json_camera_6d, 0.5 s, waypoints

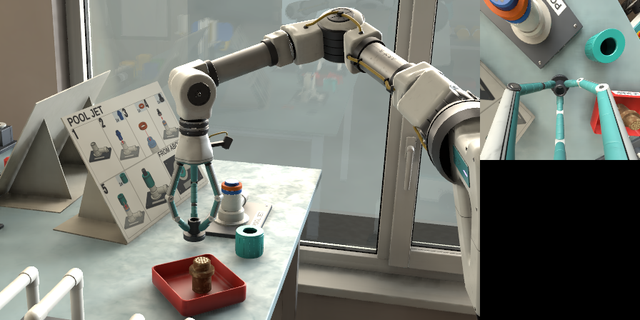R -97 137 1453, -2 95 32, 7 32 -95, 21, tips 0 -16 198, 15 8 199, -15 9 199. Base. Camera 638, 2 -95 -31
{"arm": {"position": [-0.097, 0.137, 1.453], "rotation": [0.998, -0.004, 0.069, 0.066, 0.316, -0.947], "gripper": 0.021, "thumb": [0.000, -0.016, 0.198], "index": [0.015, 0.008, 0.199], "middle": [-0.015, 0.009, 0.199]}, "base": [0.000, 0.000, 0.000]}

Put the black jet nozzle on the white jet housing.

{"arm": {"position": [-0.091, 0.048, 1.431], "rotation": [0.998, -0.005, 0.068, 0.067, 0.315, -0.947], "gripper": 0.006, "thumb": [0.000, -0.004, 0.194], "index": [-0.004, -0.002, 0.191], "middle": [0.004, -0.002, 0.191]}, "base": [0.000, 0.000, 0.000]}
